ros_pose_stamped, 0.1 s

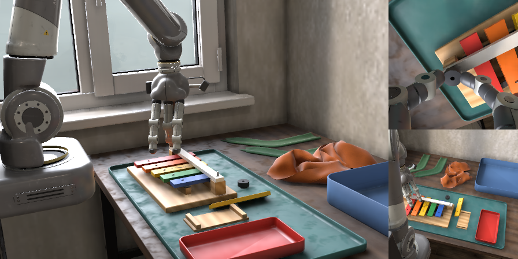R 415 151 847, 0 0 -100, -52 -86 0, 21, tips 0 -24 175, 30 106 170, 0 20 178, -30 106 171. Camera 22 -1067 1197, 34 91 -25, 93 -36 -5
pose: {position: {x: 0.4148, y: 0.1512, z: 0.8466}, orientation: {x: 0.963, y: -0.268, z: -0.002, w: 0.001}}
gripper: {position: 0.0207}
thumb: {thumb_x: 0.0000, thumb_y: -0.0243, thumb_z: 0.1751}
index: {index_x: 0.0303, index_y: 0.1060, index_z: 0.1705}
middle: {middle_x: 0.0000, middle_y: 0.0198, middle_z: 0.1775}
ring: {ring_x: -0.0303, ring_y: 0.1059, ring_z: 0.1709}

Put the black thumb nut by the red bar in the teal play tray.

pose: {position: {x: 0.4148, y: 0.1512, z: 0.8465}, orientation: {x: 0.998, y: -0.066, z: -0.002, w: 0.001}}
gripper: {position: 0.0057}
thumb: {thumb_x: 0.0000, thumb_y: -0.0060, thumb_z: 0.1682}
index: {index_x: 0.0303, index_y: 0.0980, index_z: 0.1755}
middle: {middle_x: 0.0000, middle_y: -0.0074, middle_z: 0.1656}
ring: {ring_x: -0.0303, ring_y: 0.0989, ring_z: 0.1749}
